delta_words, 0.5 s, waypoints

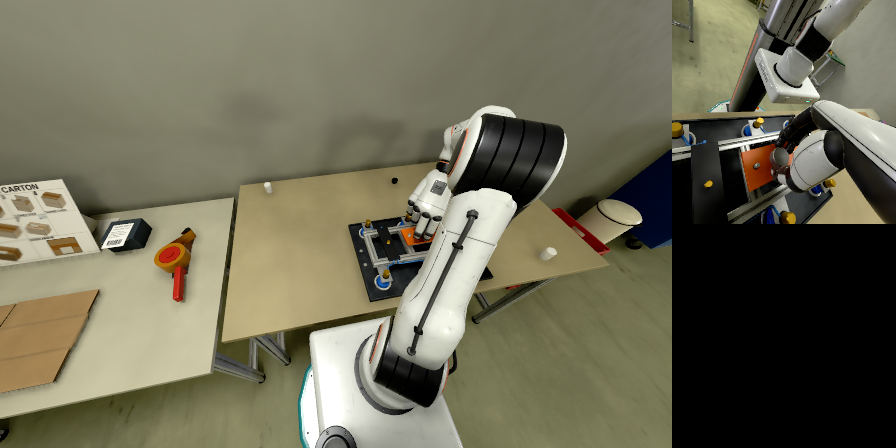R 300 594 460, 0 100 0, -56 0 -83, 29, tips 21 42 176, 34 92 178, 8 92 177, -14 61 80, -31 59 72. Base. Camera 726, 0 78 63, 100 0 0

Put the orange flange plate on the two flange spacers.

R right 0 open 5t500497500i500503500m500503500r500500500l501500500 B500500500
